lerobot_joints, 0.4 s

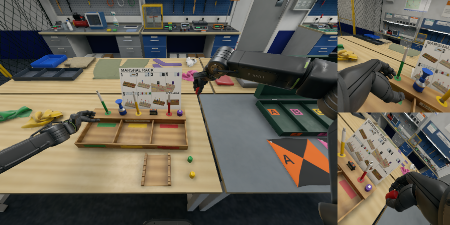R joints 107 38 -106 90 -103 57 -132, 624 -139 296, -1 0 -100, 98 19 -1, 16, tips 14 25 104, 20 52 105, 3 54 105, -9 36 47, -19 35 43. L joints 32 75 -54 99 12 -20 134, 581 389 159, 57 -57 -59, -72 -69 -3, 44, tips 12 -11 105, 18 -67 105, 3 -68 105, -11 -68 102, -23 -70 92. Torso joints 767. Base. Head 0 45. Camera 135 1 639, 71 0 -71, 0 -100 0
{"right_j1.pos": 107.1, "right_j2.pos": 37.7, "right_j3.pos": -106.2, "right_j4.pos": 90.3, "right_j5.pos": -103.0, "right_j6.pos": 57.2, "right_j7.pos": -131.9, "right_grip.pos": 19, "right_thumb_x.pos": 13.6, "right_thumb_y.pos": 25.1, "right_thumb_z.pos": 103.9, "right_index_x.pos": 20.2, "right_index_y.pos": 52.4, "right_index_z.pos": 104.5, "right_middle_x.pos": 3.3, "right_middle_y.pos": 54.4, "right_middle_z.pos": 104.8, "right_ring_x.pos": -8.8, "right_ring_y.pos": 36.4, "right_ring_z.pos": 46.6, "right_little_x.pos": -18.7, "right_little_y.pos": 35.3, "right_little_z.pos": 42.7, "left_j1.pos": 32.2, "left_j2.pos": 75.4, "left_j3.pos": -54.2, "left_j4.pos": 98.8, "left_j5.pos": 12.0, "left_j6.pos": -19.7, "left_j7.pos": 133.9, "left_grip.pos": 55, "left_thumb_x.pos": 12.4, "left_thumb_y.pos": -10.8, "left_thumb_z.pos": 104.8, "left_index_x.pos": 17.8, "left_index_y.pos": -67.5, "left_index_z.pos": 105.3, "left_middle_x.pos": 3.0, "left_middle_y.pos": -67.9, "left_middle_z.pos": 105.5, "left_ring_x.pos": -10.7, "left_ring_y.pos": -67.6, "left_ring_z.pos": 102.0, "left_little_x.pos": -23.5, "left_little_y.pos": -69.9, "left_little_z.pos": 92.1, "t1.pos": 766.6, "forward.pos": 0.0, "left.pos": 0.0, "turn_left.pos": 0.0, "pan.pos": 0.0, "tilt.pos": 45.0}

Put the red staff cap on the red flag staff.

{"right_j1.pos": 100.8, "right_j2.pos": 17.4, "right_j3.pos": -104.0, "right_j4.pos": 65.0, "right_j5.pos": -100.0, "right_j6.pos": 52.9, "right_j7.pos": -139.1, "right_grip.pos": 1, "right_thumb_x.pos": 12.6, "right_thumb_y.pos": 45.1, "right_thumb_z.pos": 96.9, "right_index_x.pos": 19.0, "right_index_y.pos": 45.5, "right_index_z.pos": 101.9, "right_middle_x.pos": 4.1, "right_middle_y.pos": 41.7, "right_middle_z.pos": 99.3, "right_ring_x.pos": -8.9, "right_ring_y.pos": 36.6, "right_ring_z.pos": 46.3, "right_little_x.pos": -18.3, "right_little_y.pos": 35.3, "right_little_z.pos": 42.8, "left_j1.pos": 41.5, "left_j2.pos": 80.4, "left_j3.pos": -65.0, "left_j4.pos": 111.3, "left_j5.pos": 27.7, "left_j6.pos": -30.4, "left_j7.pos": 110.7, "left_grip.pos": 55, "left_thumb_x.pos": 12.5, "left_thumb_y.pos": -10.6, "left_thumb_z.pos": 104.8, "left_index_x.pos": 17.8, "left_index_y.pos": -67.6, "left_index_z.pos": 105.3, "left_middle_x.pos": 3.0, "left_middle_y.pos": -68.0, "left_middle_z.pos": 105.5, "left_ring_x.pos": -10.7, "left_ring_y.pos": -67.7, "left_ring_z.pos": 102.0, "left_little_x.pos": -23.4, "left_little_y.pos": -69.9, "left_little_z.pos": 92.1, "t1.pos": 767.0, "forward.pos": 0.0, "left.pos": 0.1, "turn_left.pos": 0.0, "pan.pos": 0.0, "tilt.pos": 45.0}
